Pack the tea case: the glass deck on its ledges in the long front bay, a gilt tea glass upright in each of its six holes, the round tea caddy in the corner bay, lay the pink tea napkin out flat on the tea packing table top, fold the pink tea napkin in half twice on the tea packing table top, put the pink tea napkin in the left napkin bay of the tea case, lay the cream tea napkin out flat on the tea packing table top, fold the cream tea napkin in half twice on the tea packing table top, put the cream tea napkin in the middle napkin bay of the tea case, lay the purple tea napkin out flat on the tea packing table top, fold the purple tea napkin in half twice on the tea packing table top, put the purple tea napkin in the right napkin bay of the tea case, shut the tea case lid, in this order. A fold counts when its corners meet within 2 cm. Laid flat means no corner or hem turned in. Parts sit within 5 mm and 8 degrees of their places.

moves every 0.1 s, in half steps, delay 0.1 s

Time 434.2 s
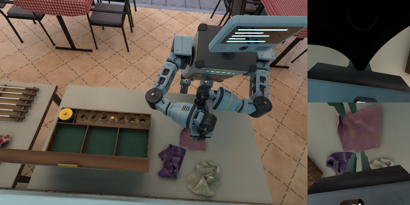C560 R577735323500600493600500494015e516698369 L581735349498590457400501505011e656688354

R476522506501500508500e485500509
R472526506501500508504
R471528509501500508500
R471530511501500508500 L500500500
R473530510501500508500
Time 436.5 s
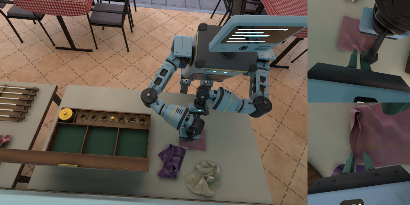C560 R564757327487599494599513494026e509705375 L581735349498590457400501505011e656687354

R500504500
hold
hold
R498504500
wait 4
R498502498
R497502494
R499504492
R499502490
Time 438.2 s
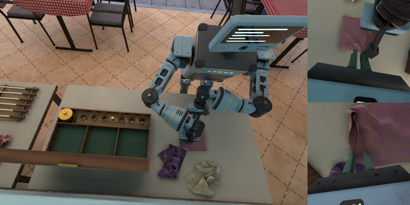C560 R564758324487599494599513494026e511705374 L581735349498590457400501505011e656687354

R497502494
hold
R500502498
hold
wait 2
L496502498498500502500
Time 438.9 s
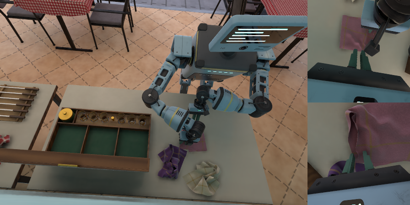C560 R564758323487599494599513494026e511705373 L581735349498590457400501505011e656687354

L492506495496502502503
L485512491496502504500
L479516488495502508495
L473520484493502511500
L468522483491502511500
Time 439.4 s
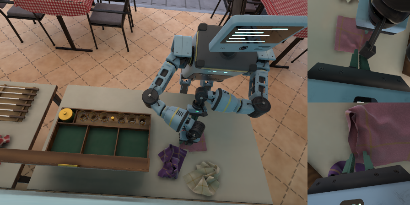C560 R564758323487599494599513494025e511705373 L576738346492588452400495507006e655690355

L466522483491502511500e488508505
L466524483491504511494
L468524481491504513500
L470524482491502513500
L472524480493502509500
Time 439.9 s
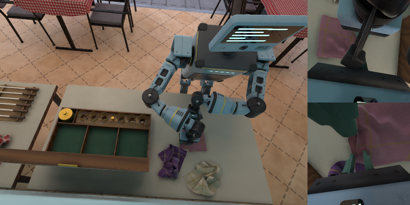C560 R564758323487599494599513494025e511705373 L567744341482582445402485510000e652694356

L476528480495502506500
L482532477
L486532479
L491532485
L495530492e494508503
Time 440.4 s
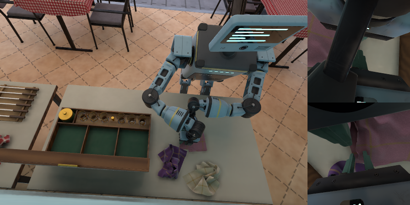C560 R564758323487599494599513494026e511705373 L563753336480580444402483511000e649699358

L500522496
L500512498
L500506498
hold
hold
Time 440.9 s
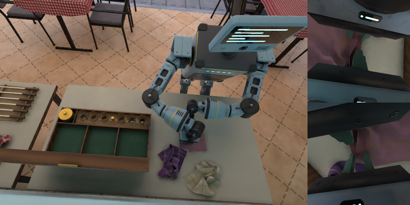C560 R564758323487599494599513494025e511705373 L562756335480580444402483511000e649700358

hold
hold
L500504500
L500506500
L500508500
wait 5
L500506500
hold
hold
hold
L500506502
L502506504
L503508506
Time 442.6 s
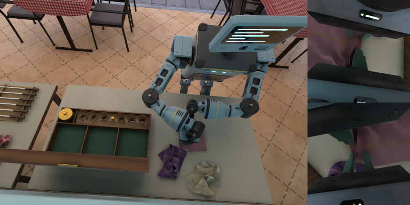C560 R564758323487599494599513494025e511705373 L562756336479580443402483511000e649700358

L503508508
L503506510
L501508510
L501508510
L501508512
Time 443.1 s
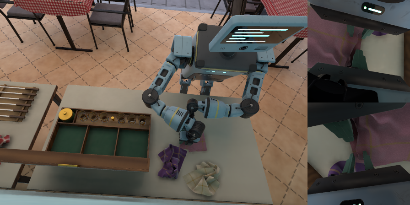C560 R564758323487599494599513494025e511705373 L563756337480579443402483511000e649700358

L503508512
L503508512
L501508514
L501508514
L501508514
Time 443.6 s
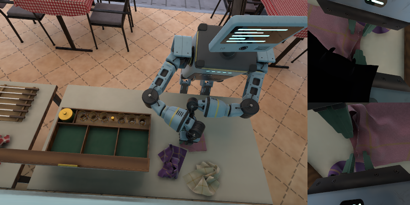C560 R564758323487599494599513494025e511705373 L564756340480579443402483511000e649701358

hold
L501506508
hold
L499506506
hold
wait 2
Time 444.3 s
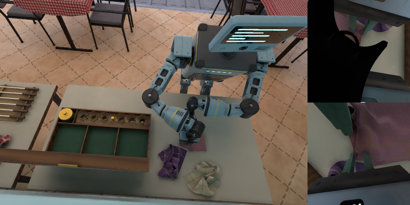C560 R564757323487599494599513494025e511705373 L564756341480579443402483511000e650701358

R500504498500500498500
R500506498499500492500
R500506498499500488500
R498506500499502486500
R500506500499502484500
R500504498497500486500
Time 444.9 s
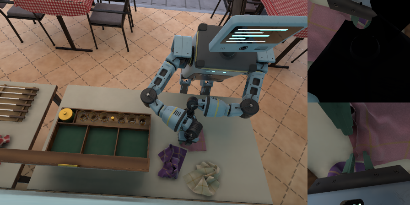C560 R564758323495600494600505494025e508706375 L564756341480579443402483511000e650701358

R500504498497500492500
R500504500500500496500
hold
hold
R500506498
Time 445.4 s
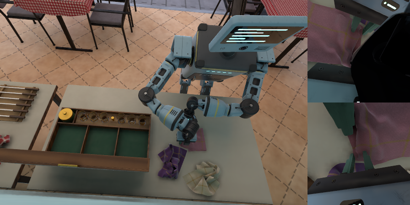C560 R564758323502600493600498494025e506707378 L564756341480579443402483511000e649701358

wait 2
R498504500500500500495
hold
R500506498
hold
R500506500500500500497
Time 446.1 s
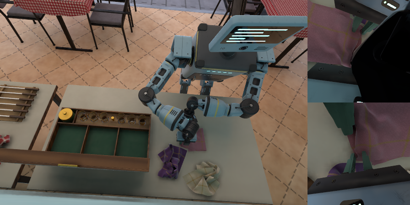C560 R564758323502600493600498494021e506707378 L564756341480579443402483511000e649701358

hold
R498504500
hold
R498506498500500500495
hold
hold
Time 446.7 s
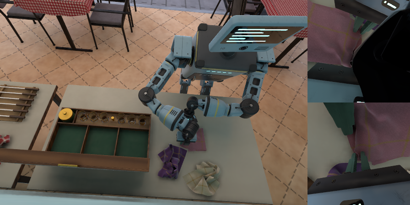C560 R564758323502600493600497494013e506707378 L564756341480579443402483511000e649701358

hold
R498506500498500500497
hold
hold
hold
R498506500502502502497
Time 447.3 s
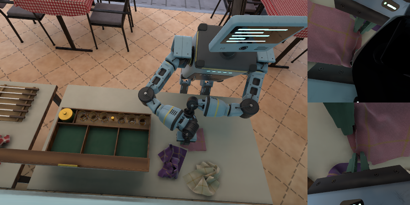C560 R564758323503600492600497494011e505707378 L564756341480580443402483511000e649701358

hold
R498504498500500500503
hold
R498506500500500500497
hold
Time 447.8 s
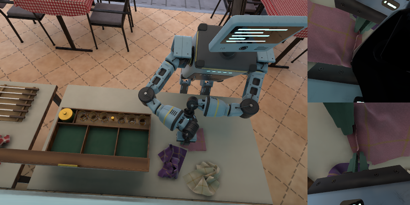C560 R564758323502600493600497494005e506707378 L564756341480580443402483511000e649701358

hold
R500506500500500500505
R500506500500500500495
hold
hold
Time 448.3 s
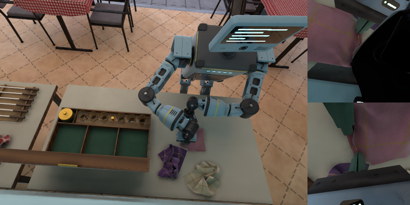C560 R564758323502600493600497494002e506707378 L564756341480580443402483511000e649701358

hold
hold
R498504498
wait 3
L500502502
L498496502
L498486504
L500476504502500500514
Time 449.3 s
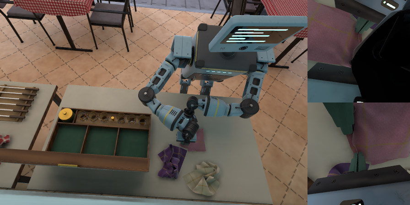C560 R564758323503600493600497494002e506707378 L563755342480580443402483511000e649700358

R500504500 L505472510506500497511
L507470515510498495524
L508472517511498491500
L508474521511500489520e492478501
L510476519511498491500e492480501
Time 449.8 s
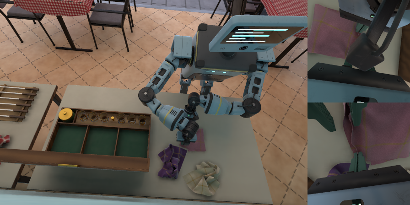C560 R564758323502600493600497494002e506707378 L565748345484585449401487509033e649697358

L509480515509498493503e498484498
L507486511507500493500
L503492508
L500496502502498498500
hold
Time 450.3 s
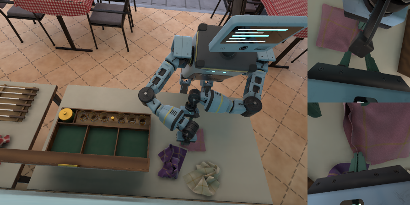C560 R564758323502600493600497494002e506707378 L567744349489589455401492507040e648693358

hold
hold
Le502510502
Le502524504
Le503536506
Le501532506
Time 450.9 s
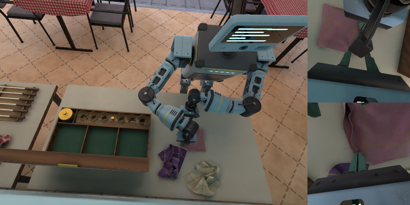C560 R564758323502600493600497494002e506707378 L567744349489589455401492507040e648696358

L500504498
L498508496500500498500
L498516496499498494500
L497520494501498492500
L495524490501498490500
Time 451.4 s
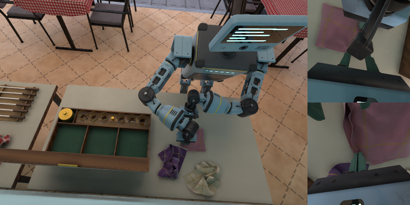C560 R564758323502600493600497494002e506707378 L566746348493589455400495506040e646700360

L497526488501498488500e479516514
L497528490e487522511
L499528490e497526508
L499526492e498514504
L499522492e500502500
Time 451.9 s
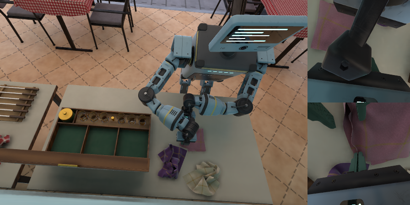C560 R564758323502600493600497494002e506707378 L566753345499590456400501505040e643705363

L499516494
L500508496
L500504498
hold
hold
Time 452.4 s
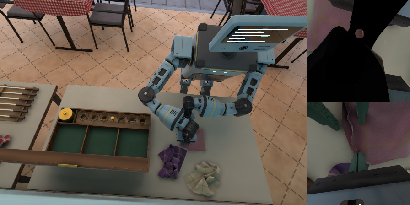C560 R564758323502600493600497494002e506707378 L566756344498590456400501505040e643705363

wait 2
L500502500
L500504500
hold
L500502498
L500504498
hold
L500504500500500498495
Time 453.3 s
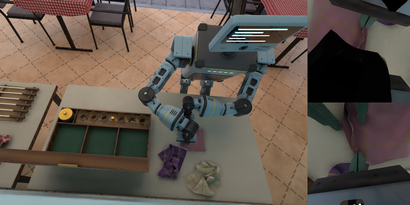C560 R564758323502600493600497494002e506707378 L566757344498590456400501505040e643706363

hold
hold
L498502500
L498502500500500502494
hold
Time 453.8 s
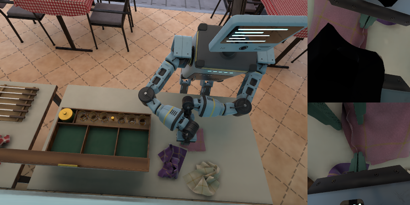C560 R564758323502600493600497494002e506707378 L566757344499589455400502505029e643706363

hold
hold
hold
hold
hold
hold
hold
hold
hold
hold
hold
hold
hold
hold
L500504500
hold
hold
L500502500
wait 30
L498504498500500500490
L498502498500500500490
L500502500
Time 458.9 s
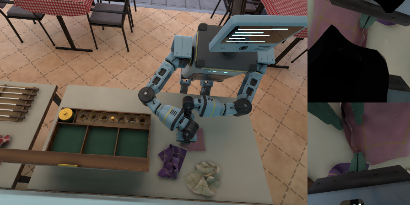C560 R564758323502600493600497494002e506707378 L566757344499589455400501505021e643706363

L500502500500500500504
hold
L500504500502500500490
L500502500502500500490
L500502500500500500497
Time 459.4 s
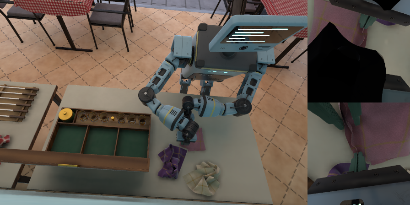C560 R564758323502600493600497494002e506707378 L566757344499590456400501505014e643706363

hold
L500502500500500500494
hold
hold
hold
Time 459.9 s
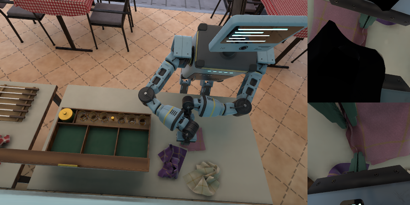C560 R564758323502600493600497494002e506707378 L566757344499589455400501505010e643706363

L500504498500500500497
L500502498500500500497
hold
hold
hold
L502502498
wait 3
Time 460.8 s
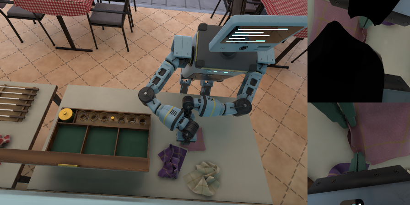C560 R564758323502600493600497494002e506707378 L565756344499589455400501505006e643706363

hold
hold
L500502498
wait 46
L502500500
R500502500 L502496500
R502500500 L504492500
R504496500 L506490499500500502495
R506492499498500500500 L508486501
R506490497 L510482501
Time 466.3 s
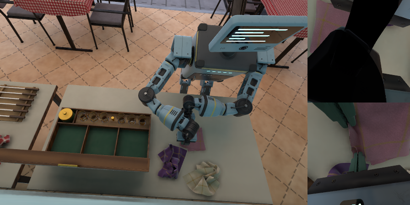C560 R565758323502600493600497494002e506707377 L566755345498589455400501505003e644705362

R506490497 L508484501
R504492500 L506486501498500502500
R504494500 L504490500
R502496500 L502494500
R500498500
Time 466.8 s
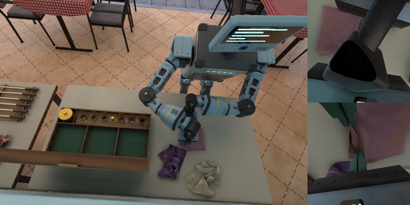C560 R566755323502600492600497494002e507706377 L568751345497589454400499505002e646704361

hold
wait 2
R496502500
R492502501
R492502501
R494502501
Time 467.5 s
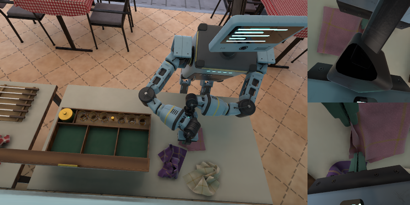C560 R565755323502600492600497494002e506706377 L568751345497589454400500505002e646704361

R494502501500500500514
R494502501500500502506
R494500501500500504504
R494498501500500504500
R492496503500500504514
